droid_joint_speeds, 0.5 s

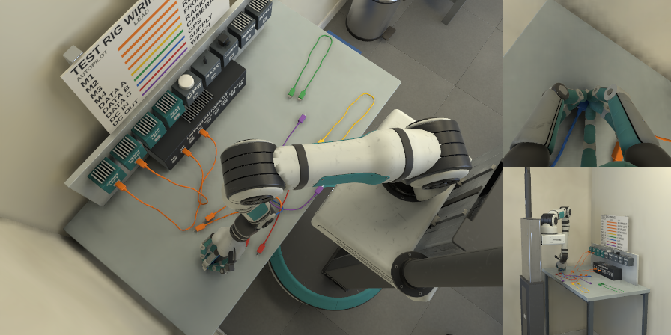R joints -47 74 115 -28 -57 102, 320 425 874, 15 74 -66, 89 -39 -23, 12, tips 0 -12 143, 11 -3 142, 7 10 142, -5 17 145, -15 -12 145. Torso joints 918. Base. Camera 192 420 2126, 16 -24 -96, -79 -61 2

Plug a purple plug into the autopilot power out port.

[0.00, 0.00, 0.00, 0.00, 0.00, 0.00, 0.68, 0.000, -0.044, 0.009, 0.043, -0.015, 0.010, 0.025, 0.033, 0.010, -0.031, 0.025, 0.005, -0.042, -0.002, 0.005, 0.000, 0.000, 0.000, 0.000]
